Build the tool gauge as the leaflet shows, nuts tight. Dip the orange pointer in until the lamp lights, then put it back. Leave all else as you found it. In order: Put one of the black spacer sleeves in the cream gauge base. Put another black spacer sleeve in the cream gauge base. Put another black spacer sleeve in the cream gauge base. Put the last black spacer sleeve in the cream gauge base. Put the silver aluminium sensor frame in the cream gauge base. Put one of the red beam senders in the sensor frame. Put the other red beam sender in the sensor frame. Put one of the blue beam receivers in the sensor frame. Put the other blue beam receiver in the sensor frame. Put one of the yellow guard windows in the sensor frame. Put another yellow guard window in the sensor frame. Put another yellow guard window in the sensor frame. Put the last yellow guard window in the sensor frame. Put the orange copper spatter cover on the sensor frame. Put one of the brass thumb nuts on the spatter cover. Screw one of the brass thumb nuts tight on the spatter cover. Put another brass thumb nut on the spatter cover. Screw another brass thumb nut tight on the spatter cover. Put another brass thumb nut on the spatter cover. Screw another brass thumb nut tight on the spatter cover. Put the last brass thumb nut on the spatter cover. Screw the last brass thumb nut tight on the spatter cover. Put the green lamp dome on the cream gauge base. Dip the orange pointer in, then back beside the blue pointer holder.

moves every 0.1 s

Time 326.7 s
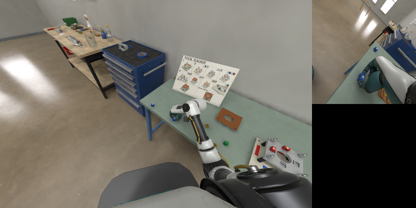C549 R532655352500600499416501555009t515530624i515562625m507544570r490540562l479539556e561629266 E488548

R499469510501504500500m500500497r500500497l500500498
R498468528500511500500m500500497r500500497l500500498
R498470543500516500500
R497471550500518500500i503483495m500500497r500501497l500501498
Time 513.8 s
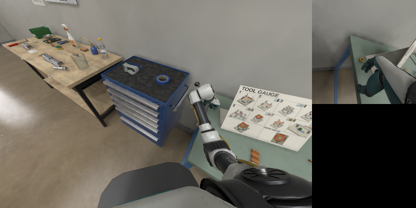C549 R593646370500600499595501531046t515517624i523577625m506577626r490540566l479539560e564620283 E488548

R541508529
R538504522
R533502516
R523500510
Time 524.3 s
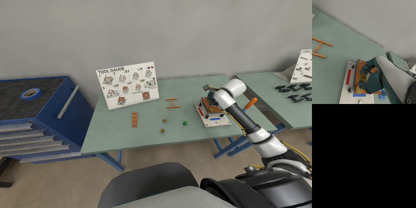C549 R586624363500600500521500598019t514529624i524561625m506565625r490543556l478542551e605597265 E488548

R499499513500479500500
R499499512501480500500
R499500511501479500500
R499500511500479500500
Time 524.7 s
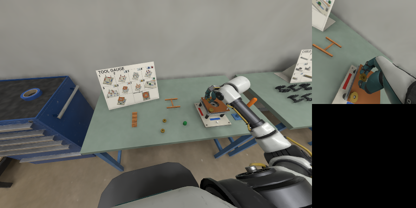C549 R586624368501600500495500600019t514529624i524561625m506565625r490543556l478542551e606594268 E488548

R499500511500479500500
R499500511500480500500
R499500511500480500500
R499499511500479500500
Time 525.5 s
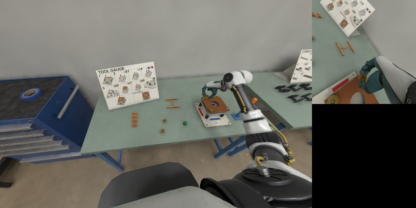C549 R586625377500600500440500580019t515529624i524561625m506565625r490543556l478542551e596597284 E488548

R499499511500480500500
R499499510500480500500
R500499509500480499500
R500500508500481499500
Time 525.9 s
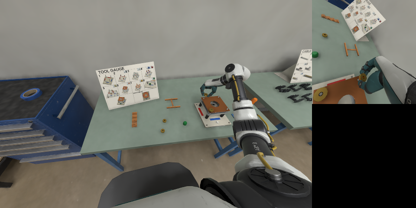C549 R587626383500600500418500557019t515529624i524561625m506565625r490543556l478542551e587594296 E488548

R499500507500484500500
R498505504501490500500
R499509501
R500507498500499499500
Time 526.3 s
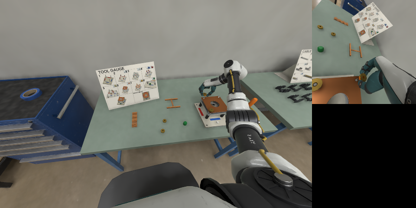C549 R587629385500600500410500544019t515529624i524561625m506565625r490543556l478542551e582589303 E488548

hold
hold
hold
hold
R499497497
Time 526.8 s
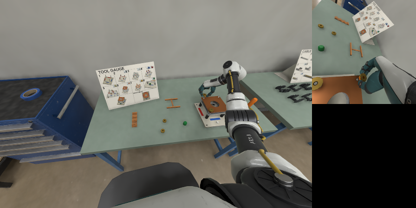C549 R587630385500600500410500543019t515529624i524561625m506565625r490543556l478542551e581589304 E488548

R500497496
hold
hold
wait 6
R499501496500500501500
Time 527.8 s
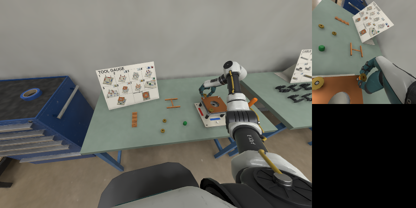C549 R587629384500600500410500543019t515529624i524561625m506565625r490543556l478542551e582590303 E488548

R499503494501500501500
R500505494501500501500t501519494
R500504497
R499505498
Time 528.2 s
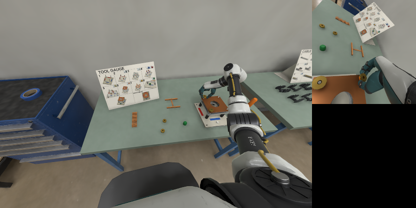C549 R587632383499600500410499543019t515529624i524561625m506565625r490543556l478542551e583591301 E488548

R498505499
hold
R499499498
hold
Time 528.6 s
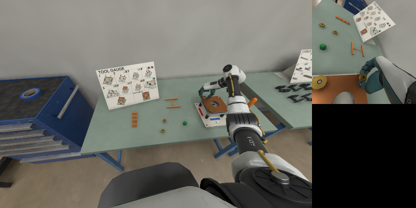C549 R587634383499600500410499543019t515528624i524561625m506565625r490543556l478542551e583592302 E488548

hold
R500499499500517500500
R500499499500533500500
R499499498500543500500
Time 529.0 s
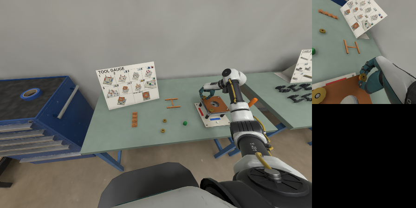C549 R587634383499600500426499567019t514529624i524561625m506565625r490543556l478542551e587596295 E488548

R499499498500546500500
R499499499500548500500
R500499499500548500500
R500499499500549500500
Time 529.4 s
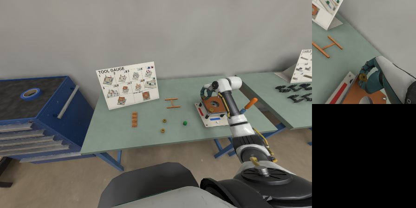C549 R587634384499600500483499599019t514529624i524561625m506565625r490543556l478542551e589605283 E488548

R500499499499551500500
R500499499499552500500
R500499498499553499500
R500499498499554499500
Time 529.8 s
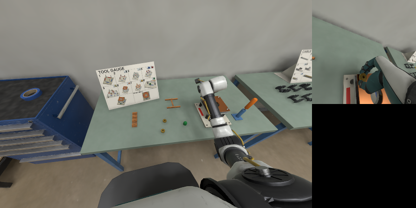C549 R587634384498600501552500585019t514529624i524562626m506565625r490543556l478542551e575613286 E488548

R500499498499554499500
R500499497499553499500
R500499497499553499500
R500499497498552499500
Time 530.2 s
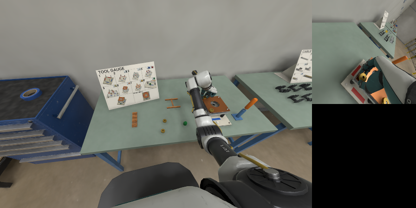C549 R588634384499600502596500527019t515529624i524562626m506565625r490543556l478542551e557611297 E488548

R499499497498550500500
R499499497499546500500
R498498497499533500500
hold
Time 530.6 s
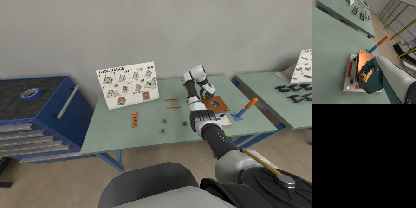C549 R588634384500600501596500474019t515529624i524562626m506565625r490543556l478542551e549598310 E488548

hold
hold
R498499497499497500500t502516496i498490497m500491497
R498499497499492500500t501507499i499496499m500496499
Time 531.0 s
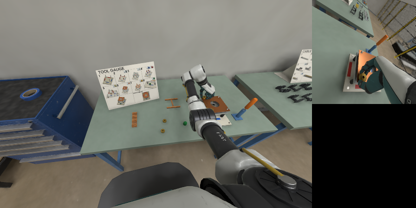C549 R588634384501600501597500474020t515529624i524562626m506565625r490543556l478542551e548597311 E488548

R498499497499477501500t500499500i500501500m500501500
R498499497500462501500t499497500i500503500m500503500
R499499498500451501500t498496500i500502500m500503500
R499499499500445500500
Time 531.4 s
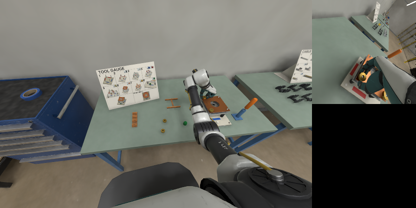C549 R588634384499600500596500528027t515525624i524566626m506568625r490543556l478542551e554608302 E488548

R499498499500442500500t499500500m500500499
R499498499500440500500m500499500
R499498499500440500500
R499498499501440500500i500502499r500500501l500500501
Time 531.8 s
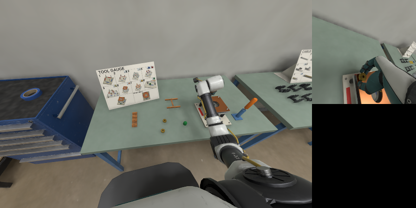C549 R587634384500600499544501590026t515526624i524566626m506567625r490543556l478542551e571614288 E488548

R499497499501442501500i500503499r500498504l500499504
R499497499501445501500m500501500
R499497499501448501500r500499504l500500503
R499498499500450501500r500500504l501499504
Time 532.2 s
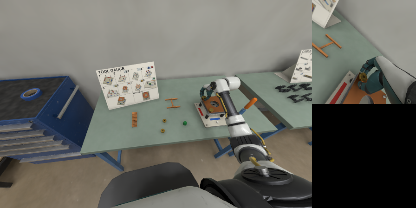C549 R587634384501600500470501595028t515526624i524569625m506568625r490541561l478541555e587606284 E488548

R500497500500452501500
R500497500500455501500l500500502
R499497500500458501500r500500502l500500502
R499497499500460501500
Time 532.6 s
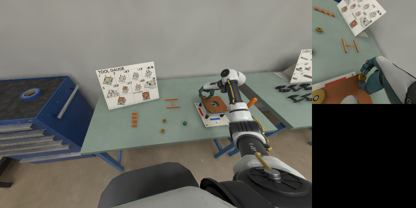C549 R587634384500600500420500560028t515526624i524569625m506568625r490541564l478540558e586597295 E488548

R498497499501471501500r500500502
Rr500499501l501499501
Rr500499501
R499497497500500499500
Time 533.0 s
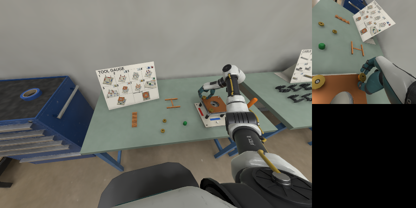C549 R587634384499600500410499544029t515525625i524569625m506568625r490540566l479539560e582591302 E488548

hold
hold
Rt500506500i499496500m500495500
R499498499500501500500t500503500
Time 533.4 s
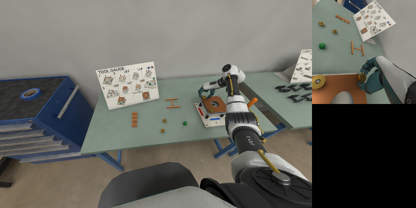C549 R587634384500600500410500544025t515526625i524567625m506566625r490540566l479539560e582591302 E488548

R499498499500502500500t501500500i500496500m500495500
R498498499500502500500i500496500m500495500
R499499499500503500500i500496500m500500499
R499499498500506500500i500495500m500501499
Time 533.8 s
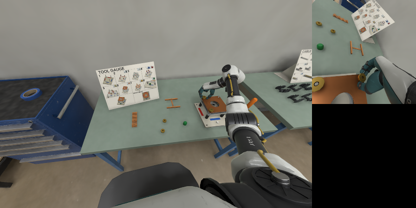C549 R587634384500600500412500547024t515524625i524563626m506563625r490540566l479539560e582592302 E488548

R500499498500520500500t500507499i500499500m500497499
R500498498500534499500t501515496i499496498m500492498r500501498l500500498
R500498498500543500500t502521494i498493497m499490497r500500497l501500497
R498498498501545500500t503521494i498490497m499489496r500500497
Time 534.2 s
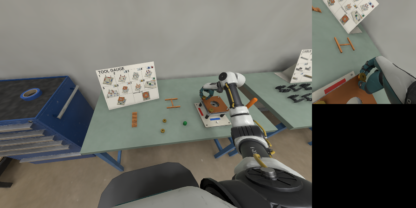C549 R587634384500600499443501582020t514528624i524563625m506562625r490540564l479539558e588599291 E488548

R498498498501547500500i498490497r500500497l501501497
R498498499501548500500r500500497
R498498499500550500500t504519494r500500497l500500498
R498498499500553500500r500501497l500500498
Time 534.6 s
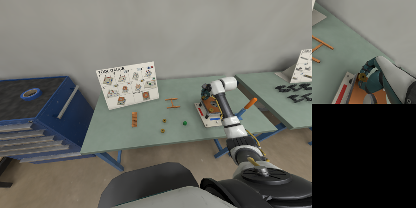C549 R587634384500600500508500600020t514528624i523563625m506562626r490540560l479540555e585609283 E488548

R498498499500556500500
R498498499500559500500m500489495r500501497l500501498
R498498499500560499500
R498498499499559499500
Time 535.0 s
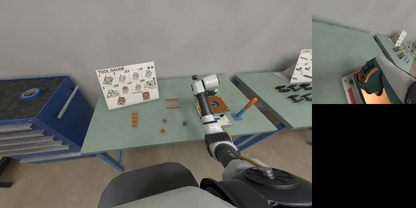C549 R588634384499600501578500563020t514528624i523563625m506562625r490541557l478541552e566614291 E488548

R497498499499560500500r500501499l500501499
R497498499499557500500
R497498500499552499500
R497497500499545499500
